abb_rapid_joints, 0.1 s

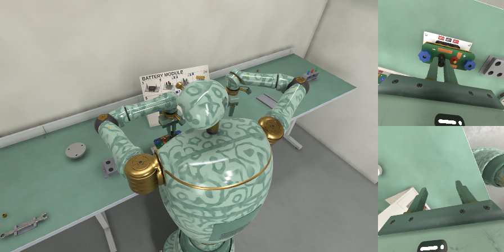R joints 116 66 -110 117 -116 101 -57, 429 -317 148, 0 0 -100, -97 25 0, 70. L joints 92 20 -85 109 124 -115 -46, 406 32 124, 0 0 -100, -12 99 0, 15. Torso joints 315. Base. Camera -353 273 966, 65 -29 -71, -39 -92 2
T_ROB_R: MoveAbsJ [116.5,65.5,-109.8,116.5,-116.2,101.4,-57.2], vmax, fine, tool0;
T_ROB_R: g_MoveTo 69.7;
T_ROB_L: MoveAbsJ [91.7,19.7,-85.4,109.1,123.7,-115.4,-45.9], vmax, fine, tool0;
T_ROB_L: g_MoveTo 15.0;
Set_torso [314.9];
Set_base [0.0,0.0,0.0];

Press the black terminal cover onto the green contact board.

T_ROB_L: MoveAbsJ [91.4,19.8,-85.5,109.1,123.3,-115.3,-46.0], vmax, fine, tool0;
T_ROB_L: g_MoveTo 6.7;
